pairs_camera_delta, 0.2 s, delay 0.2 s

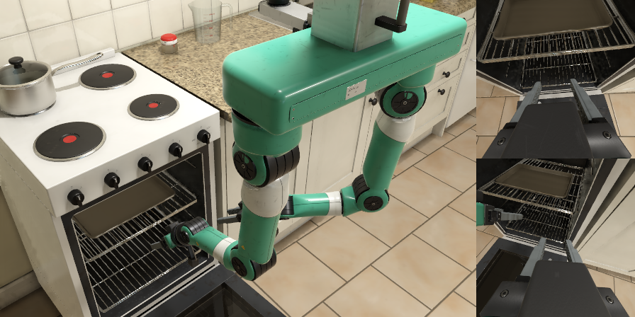R -37 180 1470, -65 20 73, 59 -48 65, 40. L -230 255 1459, -48 25 84, 74 -39 55, 60. Base. Camera 1643, 0 -81 -59

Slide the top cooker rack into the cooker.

R: position x=+0 y=+0 z=+0 rotation rx=+0.1 ry=+0.0 rz=+0.1 | L: position x=+28 y=+9 z=-35 rotation rx=+0.0 ry=+0.1 rz=+0.0 grip=+1 | base forward=+0 left=+0 turn_left=+0.0
